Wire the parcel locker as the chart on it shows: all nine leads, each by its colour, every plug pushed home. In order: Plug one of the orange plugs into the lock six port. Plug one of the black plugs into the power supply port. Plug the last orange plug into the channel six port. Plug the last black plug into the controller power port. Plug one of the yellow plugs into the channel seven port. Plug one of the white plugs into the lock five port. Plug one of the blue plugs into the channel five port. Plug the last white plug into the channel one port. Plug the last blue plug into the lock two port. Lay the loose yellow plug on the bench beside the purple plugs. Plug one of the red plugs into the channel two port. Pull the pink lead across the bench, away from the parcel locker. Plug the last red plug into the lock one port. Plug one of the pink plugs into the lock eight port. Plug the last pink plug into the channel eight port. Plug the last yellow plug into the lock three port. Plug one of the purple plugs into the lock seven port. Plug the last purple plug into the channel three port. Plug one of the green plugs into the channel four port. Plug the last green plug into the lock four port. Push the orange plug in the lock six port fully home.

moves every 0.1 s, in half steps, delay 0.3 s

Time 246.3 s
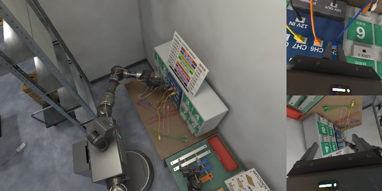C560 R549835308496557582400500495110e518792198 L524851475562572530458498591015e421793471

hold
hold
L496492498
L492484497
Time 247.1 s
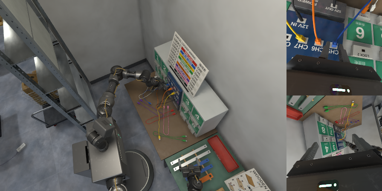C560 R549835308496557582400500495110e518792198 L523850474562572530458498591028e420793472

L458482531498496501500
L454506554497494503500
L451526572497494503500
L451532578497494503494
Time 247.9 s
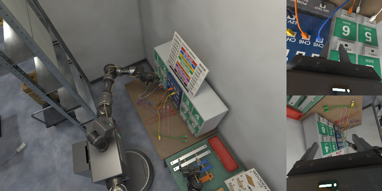C560 R549835308496557582400500495110e518792198 L509846486560574531454499589031e406788473

L487578549500486500500
L493584546500486500500
L494586545500486500500e527526498
L493584543501484502500
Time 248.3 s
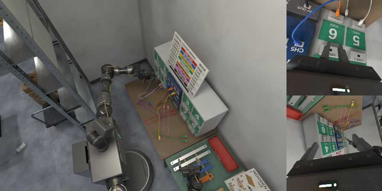C560 R549835308496557582400500495110e518792198 L502855499557575534449500586025e402789473

L490582543503484500500
L489584542502486499500
L493586535502488499500
L501582526500490500500
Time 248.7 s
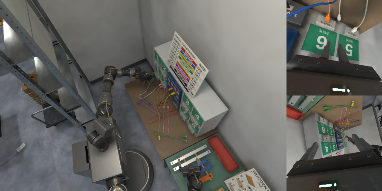C560 R549835308496557582400500495110e518791198 L501871508553575540441500580025e406794472

L509578511500492500500
L516570500
L516562491
L515552492
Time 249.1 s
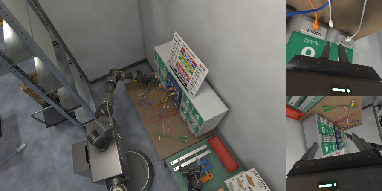C560 R549835308496557582400500495110e518791198 L499888515550575544434499575025e412803470

L512540492
L510530494
L508522493e516510494
L503514497
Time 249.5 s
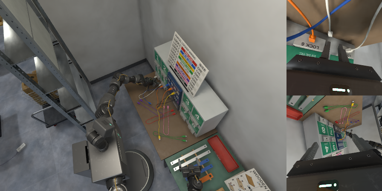C560 R549835308496557582400500495110e518791198 L502900515549575545433499574025e419811467

hold
hold
hold
L500500500
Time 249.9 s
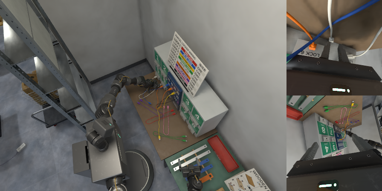C560 R549835308496557582400500495110e518792198 L504905514549574545433499574025e422814466

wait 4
L503500497
L507502496
L513506494500498500500
L517508495499496498500
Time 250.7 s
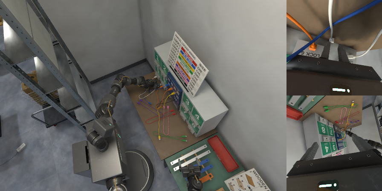C560 R549835308496557582400500495110e518792198 L504905514549574545433499574025e422814466

L516514500
L511518504
L505520506
L507516505
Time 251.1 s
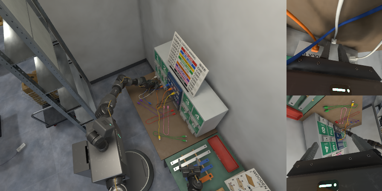C560 R549835308496557582400500495110e518792198 L506906513549574546432500573025e424815465

L504512505
L503508503
L500506500
hold
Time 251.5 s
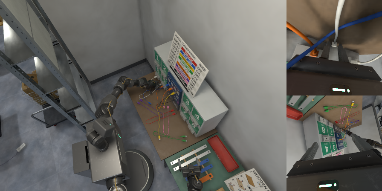C560 R549835308496557582400500495110e518792198 L508910514549574546431500573025e428819463

hold
hold
hold
hold
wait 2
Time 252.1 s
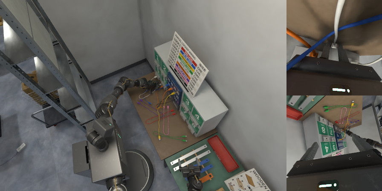C560 R549835308496557582400500495110e518792198 L508911514549574546432500573025e429820462

hold
L500498500500500500475
hold
hold
L500500500
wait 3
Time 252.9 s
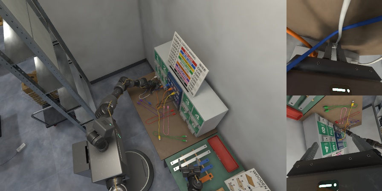C560 R549835308496557582400500495110e518792198 L508911514549574546431500573015e429820462

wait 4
L493496501
L484490500
L473482502
L464474502
L456460504500502500500
L456448504502504499500
L466428503503510497500
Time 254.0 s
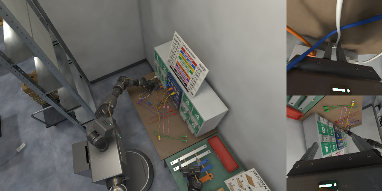C560 R549835308496557582400500495110e518792198 L506909514549574546432500573015e426818464

L480414502505516496500
L489402499505520493500
L493400495505520493500
L497402484505516493500
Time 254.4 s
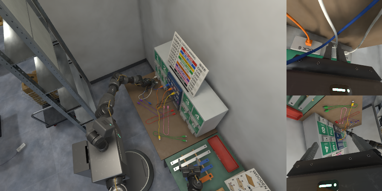C560 R549835308496557582400500495110e518792198 L498900515550574545433500575015e414810468

L503406473503514495500
L510412460503512495500
L515416450503510495500
L518420444503508495500
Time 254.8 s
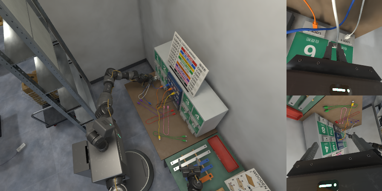C560 R549835308496557582400500495110e518792198 L496881514559570541443500582015e403798471

L521418445505506493500
L519422446503506495500
L521420445503508495500
L521422442503508495500
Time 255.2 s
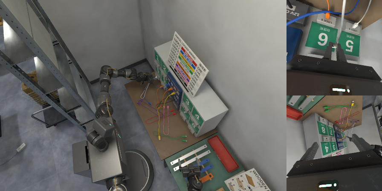C560 R549835308496557582400500495110e518792198 L498864505564567539449499586015e397791472

L522426441503508495500
L528442435503506495500
L533456431502504496500
L536468432e537504505
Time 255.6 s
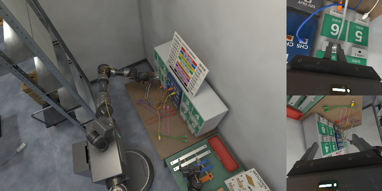C560 R549835308496557582400500495110e518792198 L502851496567564537452499588015e394786472

L532474440502502499500
L529478448502504499500
L524482455
L519482464502502499500
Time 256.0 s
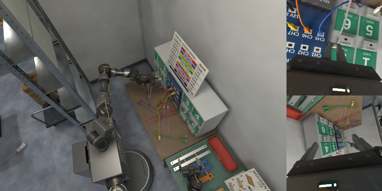C560 R549835308496557582400500495110e518791198 L507840483571561536455499589015e397787472

L515488471
L510492481
L508494488
hold
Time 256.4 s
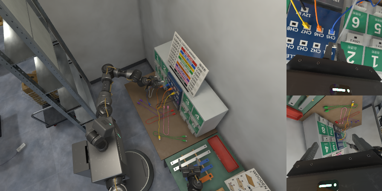C560 R549835308496557582400500495110e518791198 L513835472572560535457499590015e404788473

hold
hold
L499500498
hold
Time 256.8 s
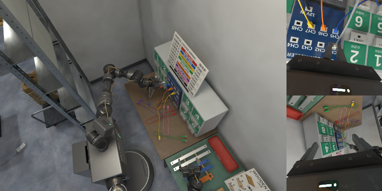C560 R549835308496557582400500495110e518791198 L514834469572559536457498590015e407788473

hold
L500500500
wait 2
L501500502
L505500503502500499500
L511500506
L515500511
L518500514499502498500
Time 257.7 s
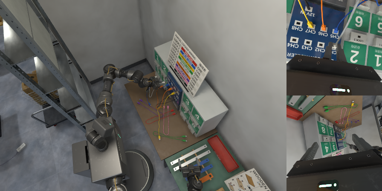C560 R549835308496557582400500495110e518791198 L514834469572559536457498590015e407788473

L519498513
L516500510e511498501
L517498507502500499500
L512498505
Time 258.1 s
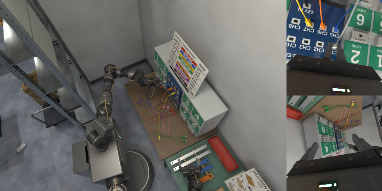C560 R549835308496557582400500495110e518791198 L517834472573559535457499590015e408789473

L507498502
hold
hold
hold
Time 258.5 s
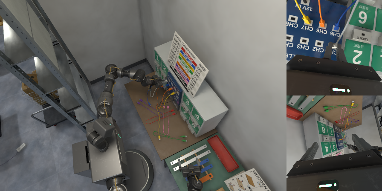C560 R549835308496557582400500495110e519792198 L520834473573558535458498591015e410789473

L500500500
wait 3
L500500500
L503500500498500501500
L504502502
L507500502
L507500502
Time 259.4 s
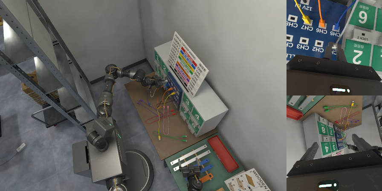C560 R549835308496557582400500495110e518792198 L521834473573558535458498591015e410789473

L507500502
L507500502
L508502503
L510502505
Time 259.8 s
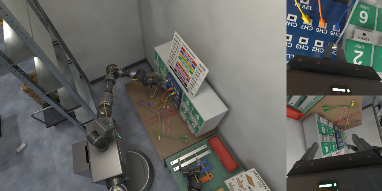C560 R549835308496557582400500495110e518792198 L522834474573559535457499591015e411790473

L510502505
L510502505
L511502506
L514502507
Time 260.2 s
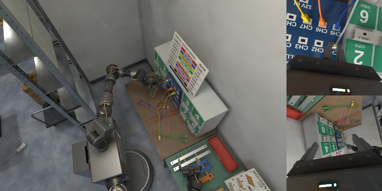C560 R549835308496557582400500495110e519792198 L523834474573559535458499591015e412790473

L515502508
L515502508
L518502508
L515502508
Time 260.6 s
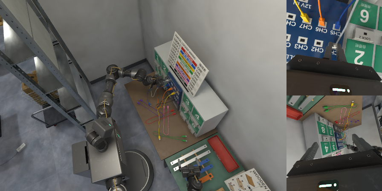C560 R549834308496557582400500495110e519792198 L523834474573559535458499591015e413790472

L515502508
hold
hold
hold
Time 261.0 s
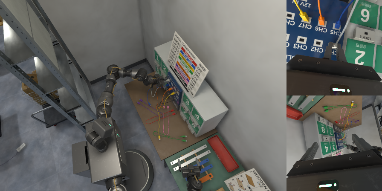C560 R549834308496557582400500495110e519792198 L524834475573559535458499591015e414790472

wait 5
L512502505
L508502503
L504502502
L503502500
L499502498
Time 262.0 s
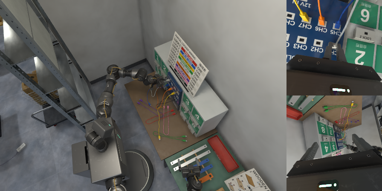C560 R549834308496557582400500495110e518792198 L524834475572559535458499591015e414790472

L496502495
L496502495500500500500
hold
hold
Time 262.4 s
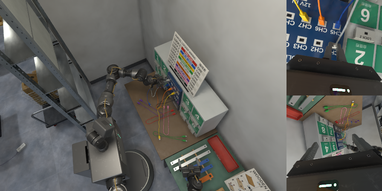C560 R549835308496557582400500495110e518792198 L524834475573559535457499590015e414790472

hold
hold
hold
hold
hold
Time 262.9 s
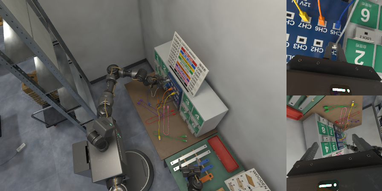C560 R549835308496557582400500495110e518792198 L524834475573558536457499590015e413790472

L495502497498500501514
L495502497500500503513
hold
hold
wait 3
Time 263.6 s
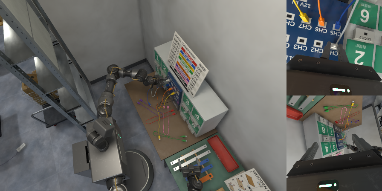C560 R549835308496557582400500495110e518792198 L524835474573559536457498590029e413790472

hold
hold
L495492497
L488486495
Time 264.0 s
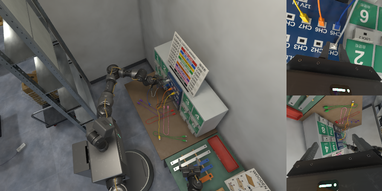C560 R549835308496557582400500495110e518792198 L523835474572559536457498590028e413790472

L479476492
L471472488500502500500
L459470483500504500500
L444478482498508501503
